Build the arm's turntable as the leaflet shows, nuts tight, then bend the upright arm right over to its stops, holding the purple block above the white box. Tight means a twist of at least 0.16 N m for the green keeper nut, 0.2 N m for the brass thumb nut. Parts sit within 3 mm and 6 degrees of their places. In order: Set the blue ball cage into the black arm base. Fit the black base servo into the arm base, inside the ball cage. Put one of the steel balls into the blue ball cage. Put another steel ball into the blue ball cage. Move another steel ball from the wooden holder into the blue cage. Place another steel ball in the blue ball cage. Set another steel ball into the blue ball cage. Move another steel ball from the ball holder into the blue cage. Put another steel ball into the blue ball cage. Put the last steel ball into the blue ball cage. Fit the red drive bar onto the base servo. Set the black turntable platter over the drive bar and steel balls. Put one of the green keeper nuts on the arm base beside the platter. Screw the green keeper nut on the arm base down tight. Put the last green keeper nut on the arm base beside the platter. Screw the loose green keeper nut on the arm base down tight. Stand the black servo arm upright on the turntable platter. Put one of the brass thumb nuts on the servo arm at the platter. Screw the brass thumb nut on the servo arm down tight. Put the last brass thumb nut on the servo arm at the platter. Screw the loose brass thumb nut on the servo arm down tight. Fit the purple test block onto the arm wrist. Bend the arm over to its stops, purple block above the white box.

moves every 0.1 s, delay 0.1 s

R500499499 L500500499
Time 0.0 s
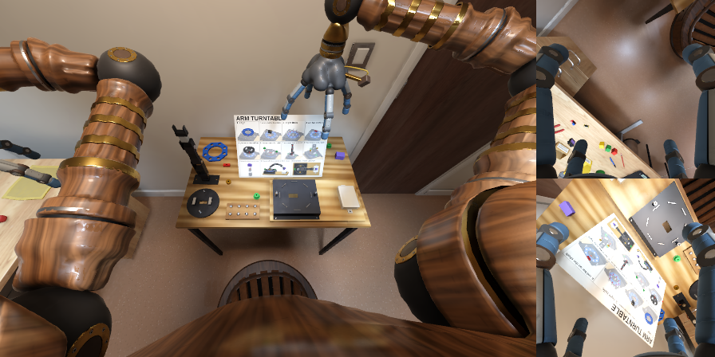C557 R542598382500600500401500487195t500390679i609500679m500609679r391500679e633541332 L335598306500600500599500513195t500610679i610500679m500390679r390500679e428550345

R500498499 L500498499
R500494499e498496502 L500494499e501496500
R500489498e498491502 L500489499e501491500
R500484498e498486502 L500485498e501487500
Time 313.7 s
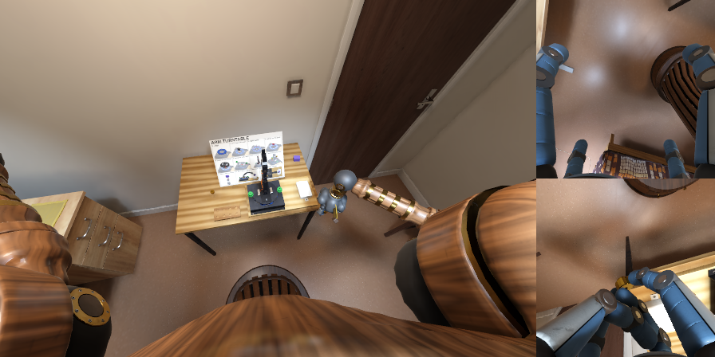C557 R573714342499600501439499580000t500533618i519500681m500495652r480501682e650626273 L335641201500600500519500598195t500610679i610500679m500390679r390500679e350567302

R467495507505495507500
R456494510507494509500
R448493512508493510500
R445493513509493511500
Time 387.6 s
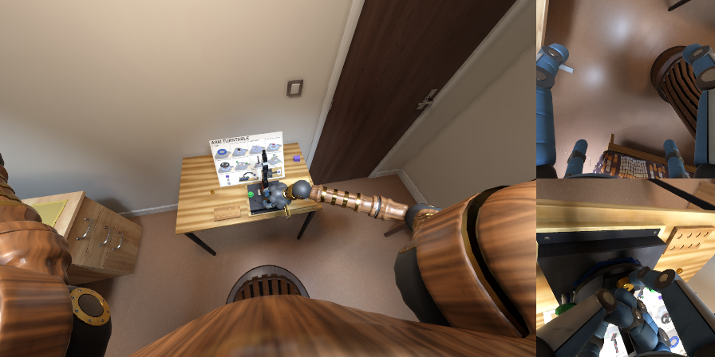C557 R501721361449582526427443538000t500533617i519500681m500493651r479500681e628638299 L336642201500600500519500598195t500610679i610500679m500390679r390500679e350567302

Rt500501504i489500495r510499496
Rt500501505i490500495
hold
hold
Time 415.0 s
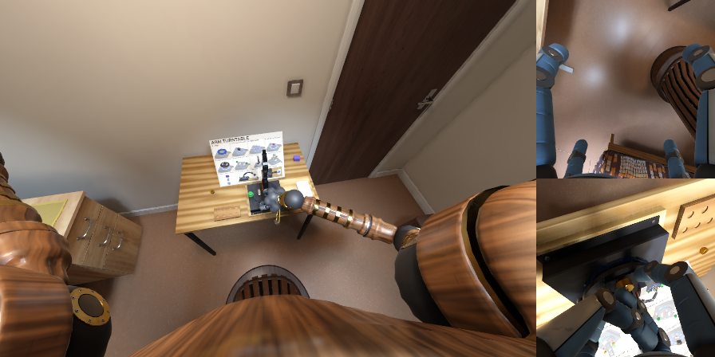C557 R500722360457582536436443552000t500533617i530500678m500493652r470500679e625646291 L336641201500600500519500598195t500610679i610500679m500390679r390500679e350567302

R502498502500484501500t500501505
R502498501500494501500t500501502
hold
R501499499
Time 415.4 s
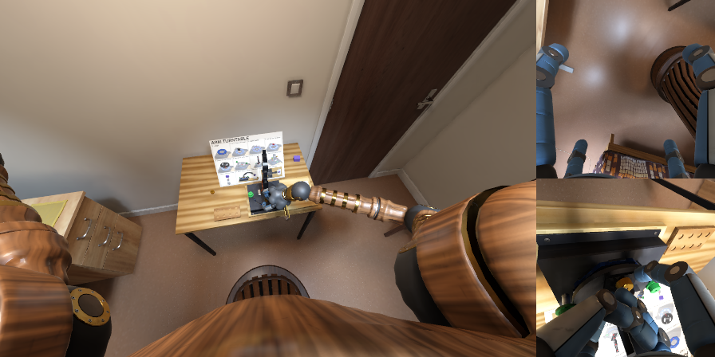C557 R501721360450582527427443538000t500533617i530500678m500493652r470500679e628639298 L336642201500600500519500598195t500610679i610500679m500390679r390500679e350567302

Rt500501503i493500500r507500500
Rt500501504i489500497r511500497
Rt500501505i486500493r514500493
Ri486500493r514500493
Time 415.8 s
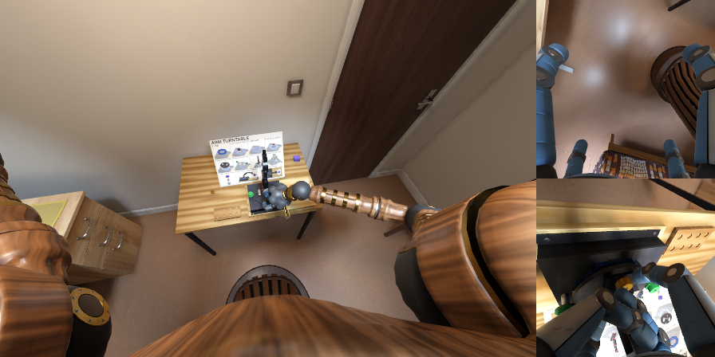C557 R501721360450582527427443538000t500533617i522500677m500493652r478500678e628639299 L336642201500600500519500598195t500610679i610500679m500390679r390500679e350567302

Ri486500492r514501492
Ri486500492r514501492
Rt500501502
hold
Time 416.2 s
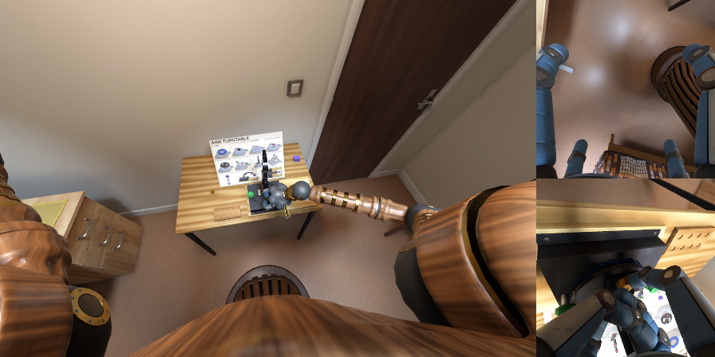C557 R501721360450582527427443538000t500533617i518500675m500493652r480500676e628639299 L336642201500600500519500598195t500610679i610500679m500390679r390500679e350567302

hold
Rt500501503
Rt500501504
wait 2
R500499498499508501500
R500499498499517501500
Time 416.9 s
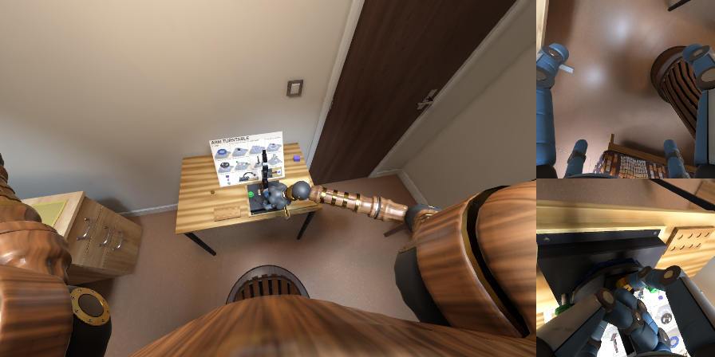C557 R501721360450582528428443539000t500533617i518500675m500493652r480500676e627641296 L336642201500600500519500598195t500610679i610500679m500390679r390500679e350567302

R499499497500524500500e480536462
R498499496501529500500
R498499497501534500500
R497499498500537499500
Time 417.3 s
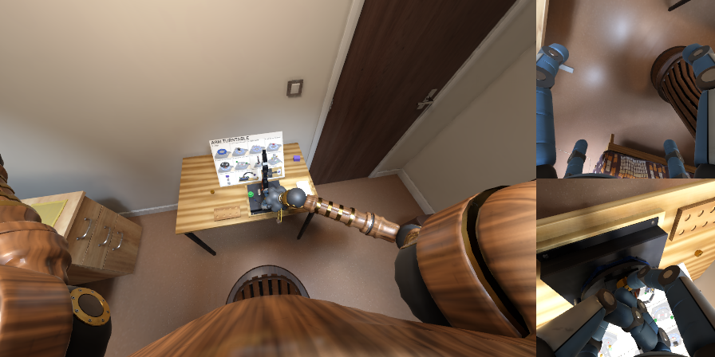C557 R500721360463582544448442563000t500533617i517499674m500493652r480502676e615657277 L336641201500600500519500598195t500610679i610500679m500390679r390500679e350567302

R496499499500539499500e448531479
R496499499500541499500e451521502
R497499499501541499500e448518507
R497499500501537499500
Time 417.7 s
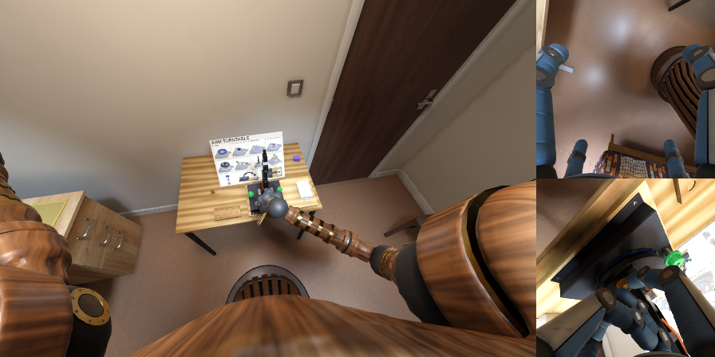C557 R500721361493582556491443582000t500533616i517498673m500493652r480502676e595668274 L336641201500600500519500598195t500610679i610500679m500390679r390500679e351567303

R498499500501533499500
R498499499501529499500
R499499500501524499500
R499499500500521499500e448506483
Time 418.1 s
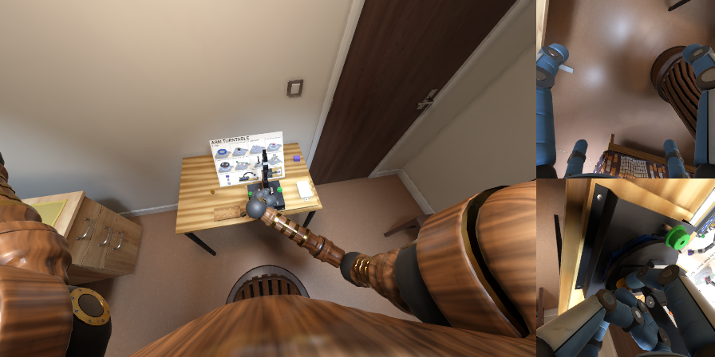C557 R499721361517582554525443578000t500533617i516497673m500493652r480502676e576674267 L336641201500600500519500598195t500610679i610500679m500390679r390500679e351567302

R500499500500520500500
R499500500501519500500
R500500500501519499500
R500500499501517499500
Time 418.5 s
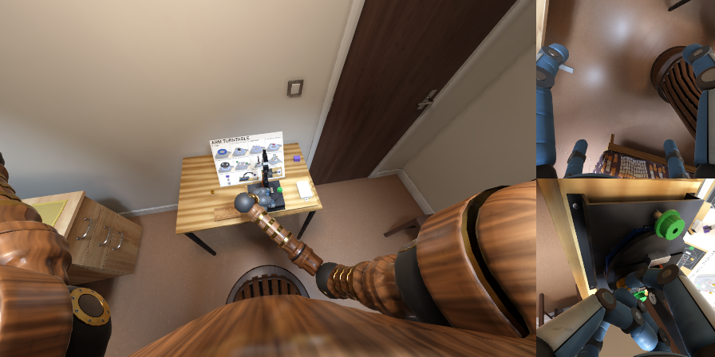C557 R499721361534583545550444566000t500533617i516497673m500493652r481504676e546675255 L336642201500600500519500598195t500610679i610500679m500390679r390500679e351567302

R501500500501510499500
hold
R502500500501501500500
hold
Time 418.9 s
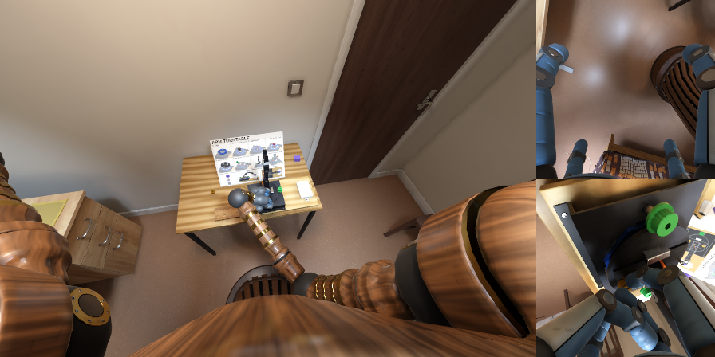C557 R499721361540582540557443559000t500533617i516497673m500493652r484504674e538673252 L336642201500600500519500598195t500610679i610500679m500390679r390500679e352567303

Rt500501502i506500500r493500500
Rt500501503i507501500r493498500
Ri507502500r493497500
Rt500501505i507502500r493498500
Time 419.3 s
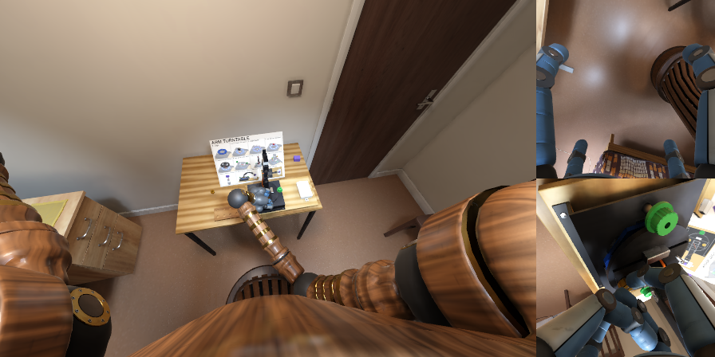C557 R499721361540582541558443558000t500533617i521497673m500493652r479503673e537673252 L336642201500600500519500598195t500610679i610500679m500390679r390500679e351567303

Ri510502503r490499503
Ri508501505r493499504
Rt500501505i502501503r498499503
R501499499t500501502i500500502r500499502
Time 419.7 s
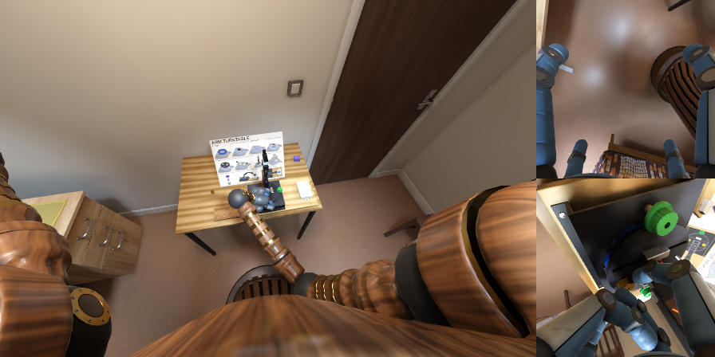C557 R499721361540582541558443558000t500533617i530499675m500493652r470501676e537673252 L336642201500600500519500598195t500610679i610500679m500390679r390500679e351567302

Ri500500502r500499502
hold
Rt500501503i500500501r500500501
Rt500501504
Rt500501505
R501499499500499500500
R502500499500493500500
R503500498500487500500t500501505
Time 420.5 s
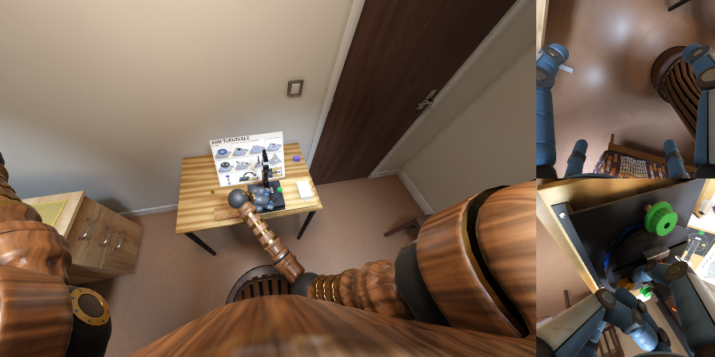C557 R499721361540582541557443559000t500533617i530500679m500493652r470500679e538673252 L336642201500600500519500598195t500610679i610500679m500390679r390500679e351567302

R504499499500484501500t500501502
R504499500500482501500e558502529
R505500500500480500500e553498525
R504500498499480500500t500501503e546496516
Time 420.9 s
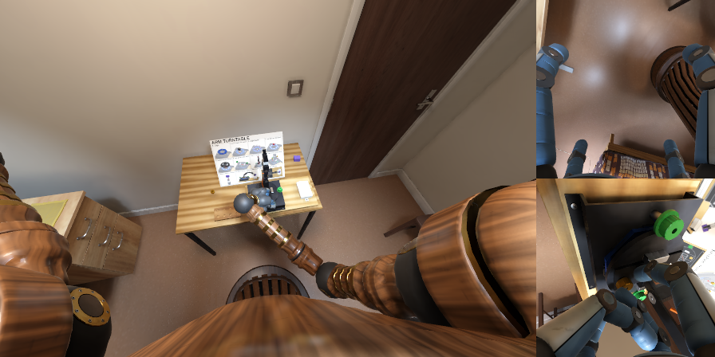C557 R499721361530581550542442570000t500533617i530500679m500493652r470500679e560675262 L336641201500600500519500598195t500610679i610500679m500390679r390500679e351567303

R503500497499479501500t500501504e540495508
R504500497499478501500t500501505e539494504
R505500498499473501500e549489510
R505500499500469500500e558482518
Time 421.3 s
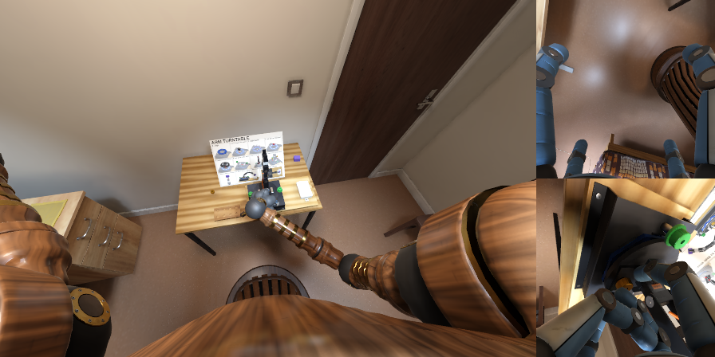C557 R500721361510582557514442580000t500533617i530500679m500493652r470500679e586671269 L336642201500600500519500598195t500610679i610500679m500390679r390500679e351567302

R506500500500466500500t500501505e554481511
R506499501499463501500t500501502e549481504
R506500500499462501500e552475514
R505499500500463501500e553466531
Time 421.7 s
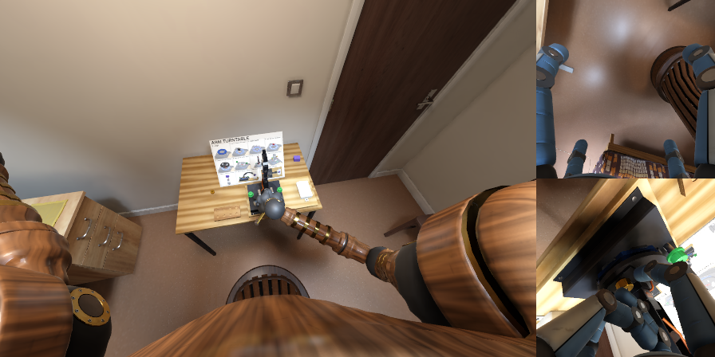C557 R500721361481582554472443577000t500533617i530500679m500493652r470500679e608662274 L336641201500600500519500598195t500610679i610500679m500390679r390500679e351567302

R505499502500464501500t500501503e548460542
R505499503499465501500t500501504e537462538
R504499503499468501500t500501505e529463538
R503498503499472502500e524458546
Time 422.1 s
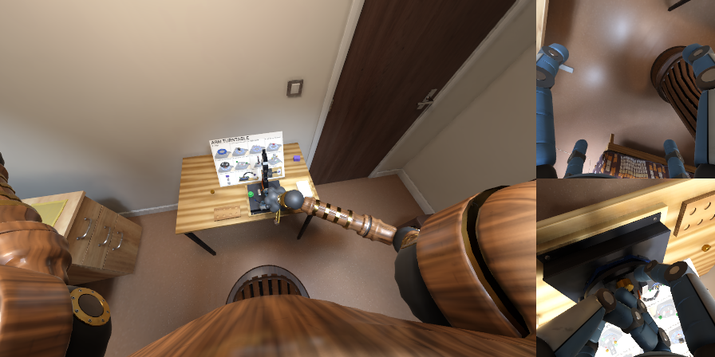C557 R501722361460582540440443556000t500533617i530500679m500493652r470500679e621651286 L336641201500600500519500598195t500610679i610500679m500390679r390500679e350567302

R502498502500481502500
Rt500501505
Rt500501502
hold
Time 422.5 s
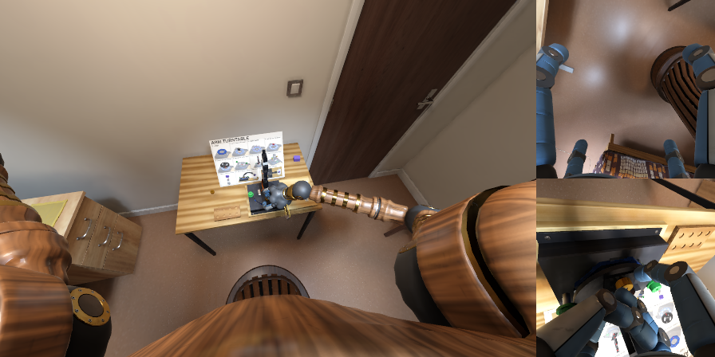C557 R501721361449582527428442538000t500533617i530500679m500493652r470500679e628639298 L336641201500600500519500598195t500610679i610500679m500390679r390500679e350567302

Ri493500500r507500500
Rt500501503
Rt500501504i486500493r514500493
R501499500t500501505i486500493r514500493
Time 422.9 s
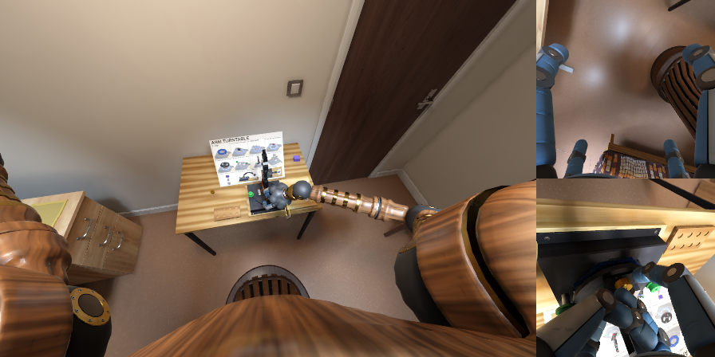C557 R501721361449582527428442538000t500533617i524500679m500493652r476500679e628639298 L336641201500600500519500598195t500610679i610500679m500390679r390500679e350567302

Ri486500492r514500492
Ri486501492r514500492
hold
Rt500501502
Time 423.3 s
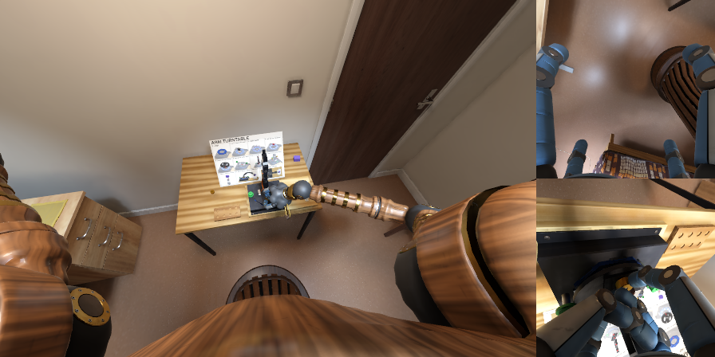C557 R501721361449582527428442538000t500533617i519499675m500493652r480500676e628639298 L336641201500600500519500598195t500610679i610500679m500390679r390500679e350567302

hold
hold
R501499498499508500500t500501503
R500499496499517500500
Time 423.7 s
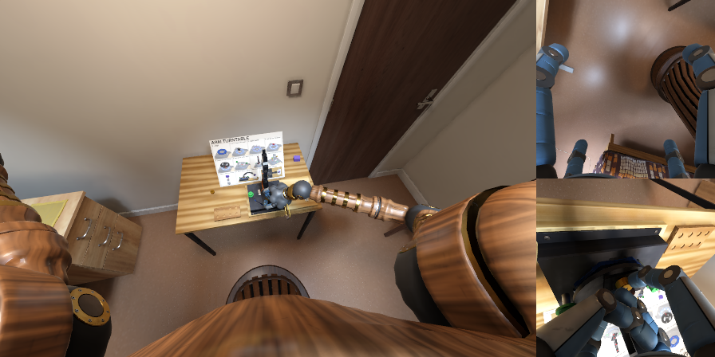C557 R501721361449582527428442538000t500533617i519499675m500493652r480500676e628639298 L336641201500600500519500598195t500610679i610500679m500390679r390500679e350567302

R499499495500524499500
R499499496501530499500
R498499497501534499500
R497498497500537500500
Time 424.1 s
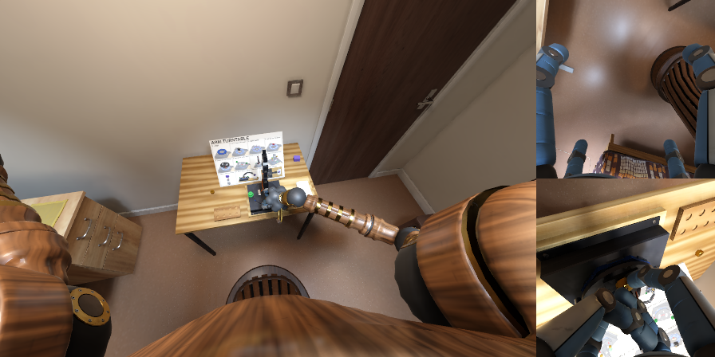C557 R501722361460582541444443560000t500533616i518498674m500493651r480503676e619654281 L336641201500600500519500598195t500610679i610500679m500390679r390500679e350567302

R497498498500539499500
R496499499500541499500e442526487
R496499499501541499500e447518506
R497500500501537499500e450514510
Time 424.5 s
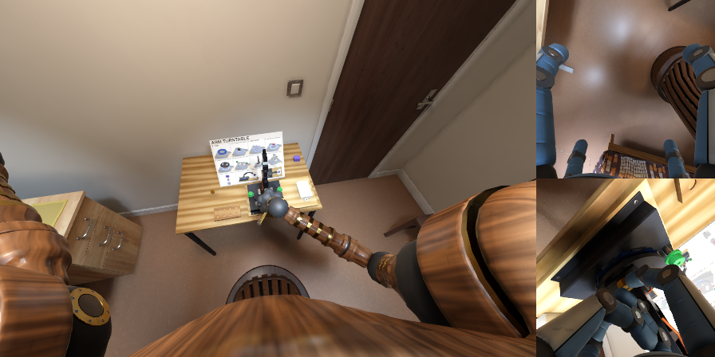C557 R500721361493582556491443582000t500533617i516495673m500493651r482503674e593670269 L336642201500600500519500598195t500610679i610500679m500390679r390500679e351567303

R498500501500533499500e445514499
R499500501500529499500
R500501501501523499500
R500501501501519499500e455506486
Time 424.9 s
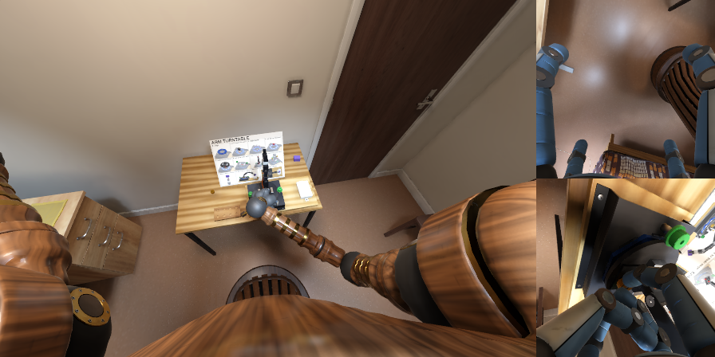C557 R499721361519583553528444578000t500533616i515492672m500493651r484505673e571674266 L336641201500600500519500598195t500610679i610500679m500390679r390500679e351567303

R501500502501518500500
R501501502501518500500
R501501501501518499500
R501501500501517499500e436494471
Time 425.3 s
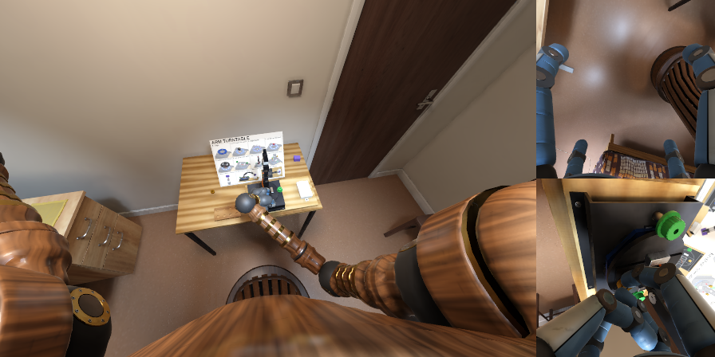C557 R499721361531582548545443569000t500533617i513491671m500493651r483506674e556675260 L336641201500600500519500598195t500610679i610500679m500390679r390500679e351567303

R502501501501514499500
R502501500501508500500
hold
hold
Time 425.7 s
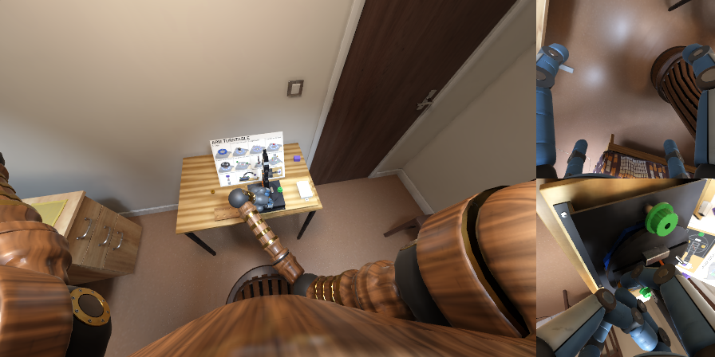C557 R500721361540582541557443559000t500533616i512491671m500493651r483507674e537673252 L336642201500600500519500598195t500610679i610500679m500390679r390500679e352567303

hold
Rt500501505i507500500r493500500
Rt500501502i507503500r493498500
Ri507505500r493496500
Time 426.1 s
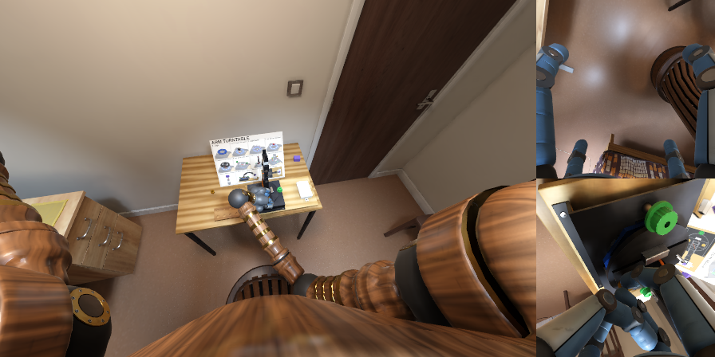C557 R499721361540582541558443559000t500533617i513491670m500493651r483507673e537673251 L336641201500600500519500598195t500610679i610500679m500390679r390500679e351567303

Ri507504500r493497500
R501499499t500501503i512504505r490497503
Rt500501504i509503505r493498504
Ri504503504r498498503
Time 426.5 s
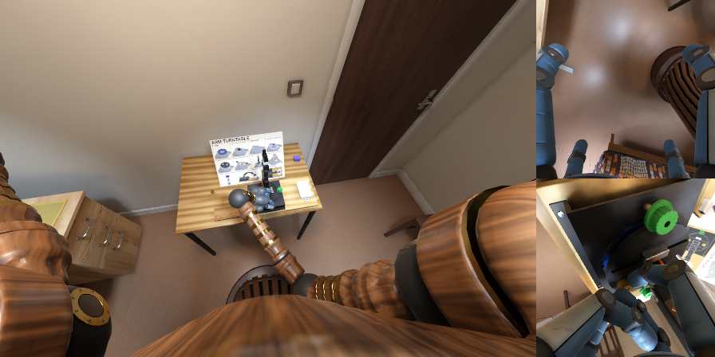C557 R500721361540582541558443558000t500533616i523497671m500493651r473503674e537673251 L336641201500600500519500598195t500610679i610500679m500390679r390500679e351567302

Rt500501505i501502503r501498502
Rr500499502
Ri501501503r500499502
Rt500501502i501500502
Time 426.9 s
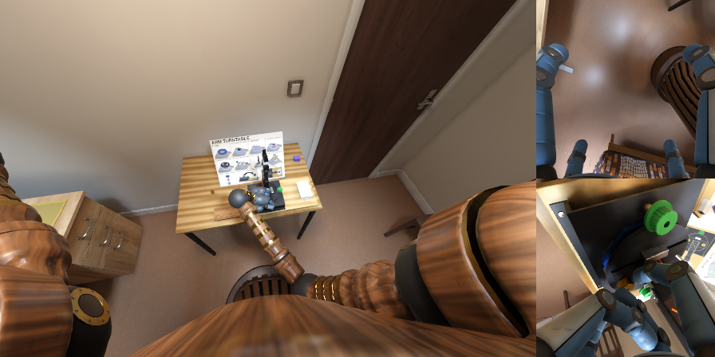C557 R499721361540582541558443558000t500533617i529500678m500493651r470500679e537673251 L336642201500600500519500598195t500610679i610500679m500390679r390500679e351567302

hold
R501498498
R499494496t500501503
R496489494t500501504
R494486492t500501505
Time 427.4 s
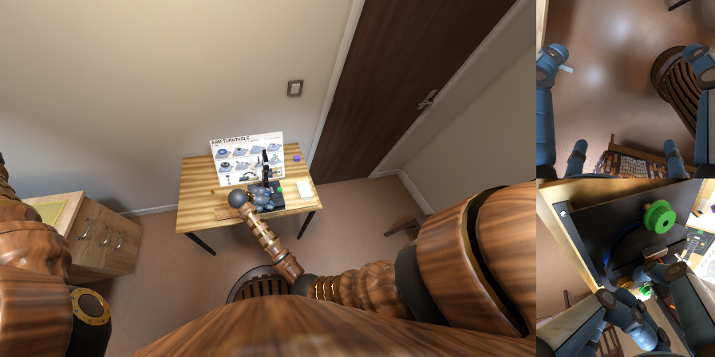C557 R498719360540582541558443558000t500533616i529500679m500493651r470500679e536673251 L336641201500600500519500598195t500610679i610500679m500390679r390500679e351567302

R494486492
R497491495t500501505
hold
Rt500501502
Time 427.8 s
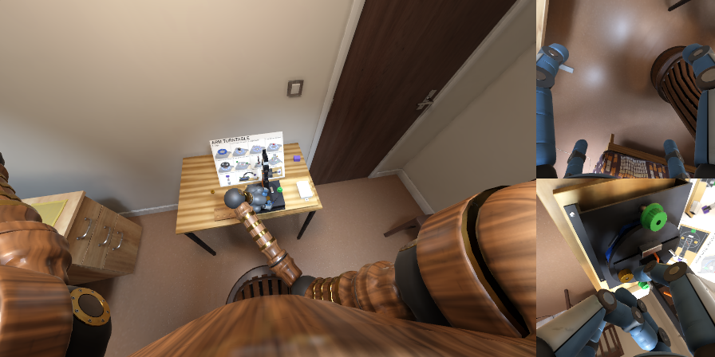C557 R497715358540582541558443558000t500533617i529500679m500493652r470500679e535673250 L336642201500600500519500598195t500610679i610500679m500390679r390500679e351567303

hold
hold
Rt500501503e491498496
R501499499t500501504e483496490
Rt500501505e478494486
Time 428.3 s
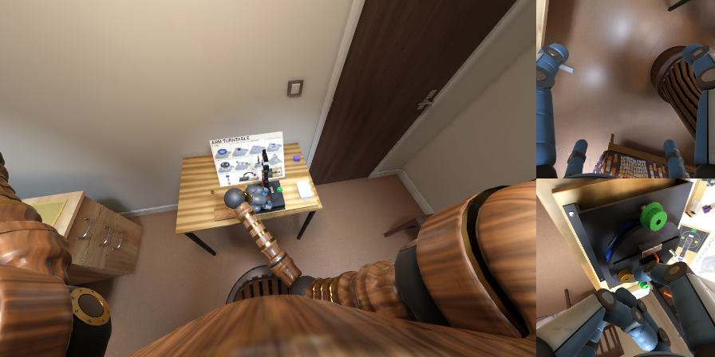C557 R496715358540582541558443559000t500533617i529500679m500493651r470500679e532672248 L336641201500600500519500598195t500610679i610500679m500390679r390500679e351567302

Re476492484
Re475491484
Rt500501505e474489484
Rt500501502e473488485
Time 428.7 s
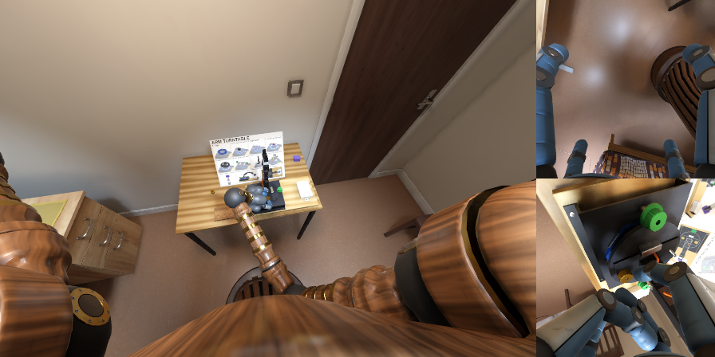C557 R497715358540582541558443559000t500533617i529500679m500493652r470500679e522668240 L336641201500600500519500598195t500610679i610500679m500390679r390500679e351567303

Re472487485
Re472486486
Rt500501503e472485487
Rt500501504e472483488
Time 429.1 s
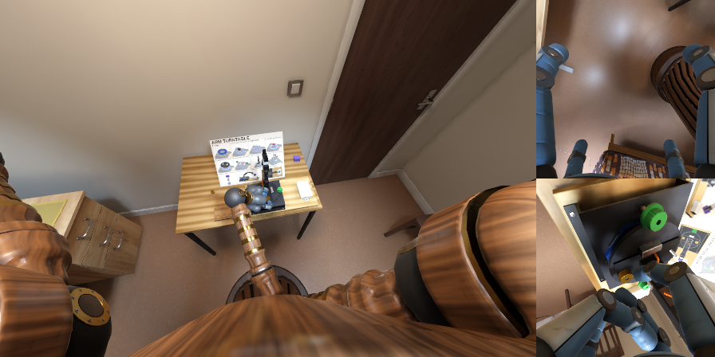C557 R497715358540582541558443559000t500533617i529500679m500493651r470500679e513664235 L336641201500600500519500598195t500610679i610500679m500390679r390500679e351567303

Rt500501505e472482490
Re472481491
Re471480492
Rt500501505e472479493
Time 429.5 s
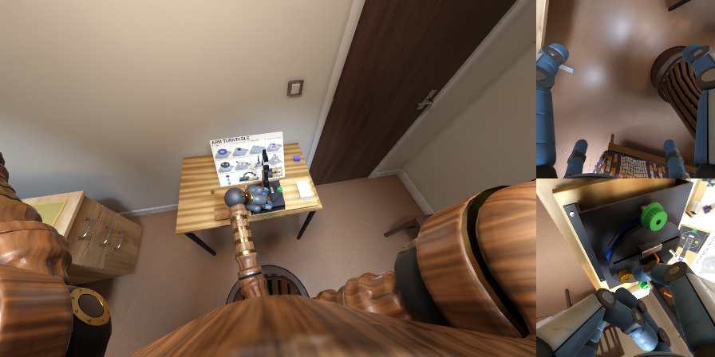C557 R497715358540582541558443559000t500533617i529500679m500493652r470500679e498654229 L336642201500600500519500598195t500610679i610500679m500390679r390500679e351567303

Rt500501502e473478495
Re473477497
Re473477498
Rt500501503e474476499
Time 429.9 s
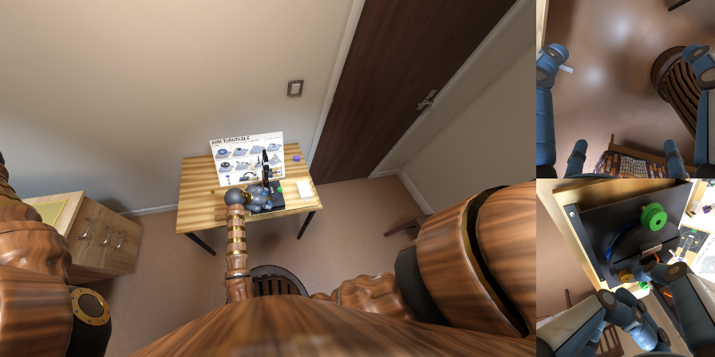C557 R497715358540582541558443559000t500533617i529500679m500493651r470500679e486644228 L336642201500600500519500598195t500610679i610500679m500390679r390500679e352567303

Rt500501504e475475501
Rt500501505e475474503
Re481479503
hold
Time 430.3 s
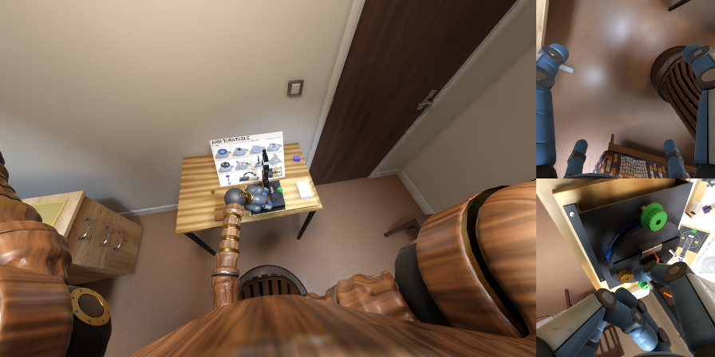C557 R497715358540582541558443559000t500533616i529500679m500493651r470500679e478636228 L336641201500600500519500598195t500610679i610500679m500390679r390500679e352567303

Rt500501505
Rt500501502
hold
hold
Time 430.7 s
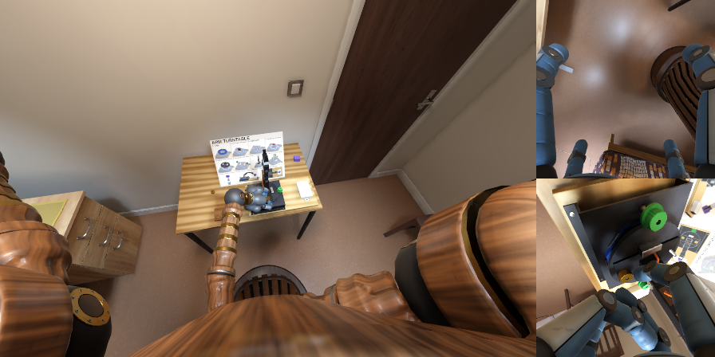C557 R497715358540582541558443558000t500533617i529500679m500493652r470500679e476634228 L337642201500600500519500598195t500610679i610500679m500390679r390500679e352567303

Rt500501503
Rt500501504e509511500
Rt500501505e518521499
R501500499500500500500e522524499
Re523523501
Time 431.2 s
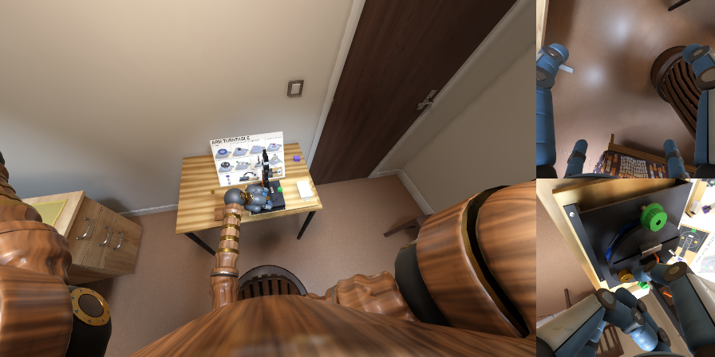C557 R497715358540582541557443558000t500533616i529500679m500493652r470500679e483641227 L337641201500600500519500598195t500610679i610500679m500390679r390500679e352567303

R501500499t500501505e524523503
Rt500501502e524522504
Re524521505
Re524520507
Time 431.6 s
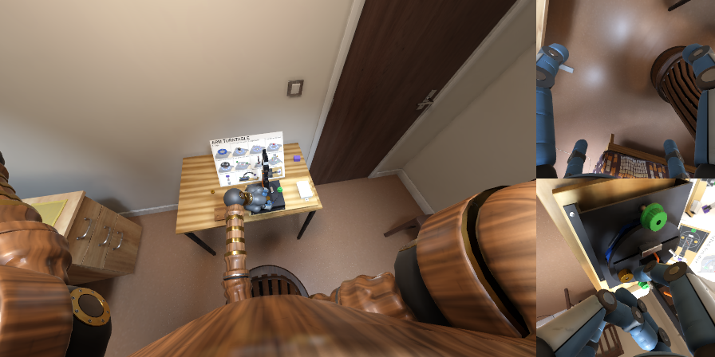C557 R497715358540582541557442558000t500533617i529500679m500493652r470500679e494651228 L336641201500600500519500598195t500610679i610500679m500390679r390500679e352567303

Rt500501503e524519508
Rt500501504e524518509
Rt500501505e524517511
Re524516512
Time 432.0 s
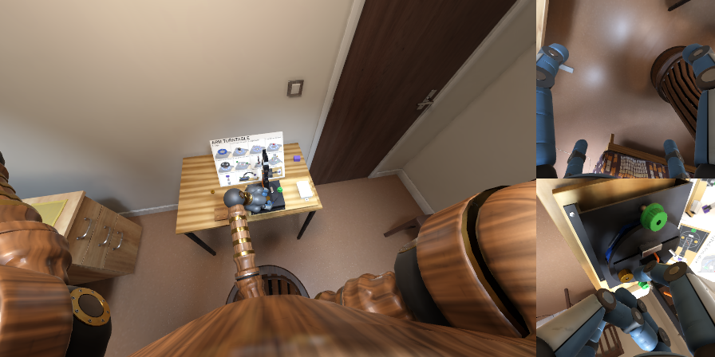C557 R497715358540582541557442558000t500533617i529500679m500493651r470500679e502657230 L336642201500600500519500598195t500610679i610500679m500390679r390500679e352567303

Re523515513
Rt500501505e523515514
Rt500501502e523513515
Re522512515
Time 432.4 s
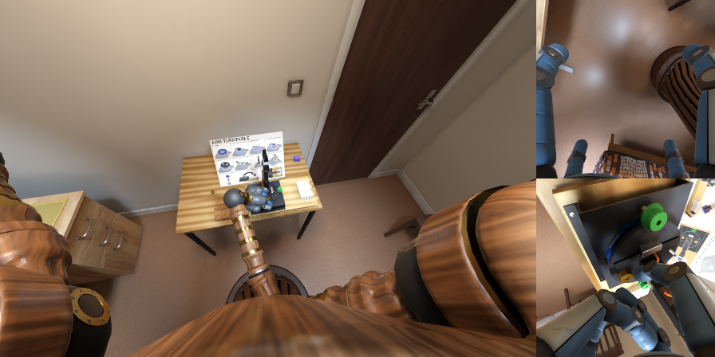C557 R497715358540582541557442558000t500533617i529500679m500493652r470500679e516666237 L336641201500600500519500598195t500610679i610500679m500390679r390500679e351567303

Re521510516
Rt500501503e520509516
Rt500501504e519508516
Rt500501505e518507516
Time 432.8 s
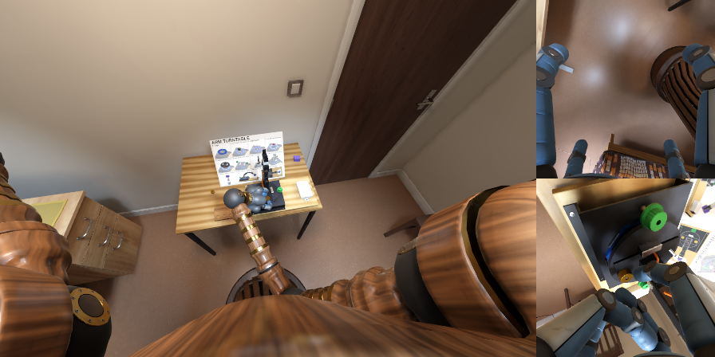C557 R496715358540582541557442558000t500533617i529500679m500493651r470500679e526670243 L336641201500600500519500598195t500610679i610500679m500390679r390500679e351567303

Re516506515
Re514504514
Rt500501505e512503513
Rt500501502e510503512
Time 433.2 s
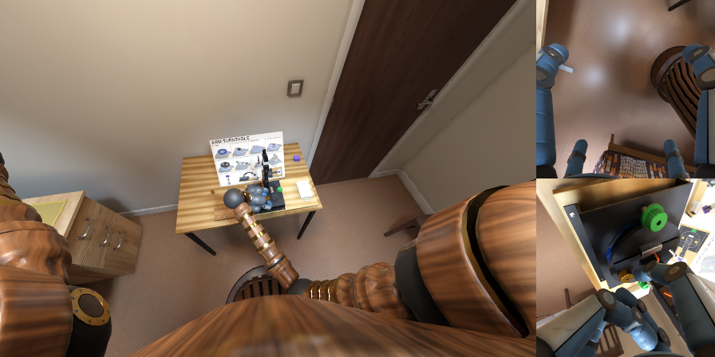C557 R496715358540582541557442558000t500533617i529500679m500493652r470500679e534673250 L336641201500600500519500598195t500610679i610500679m500390679r390500679e351567303

Re508502510
R502499497e509502508
R502497489499498503500t500501503e520504508
R502495480497497505500t500501504e533505510
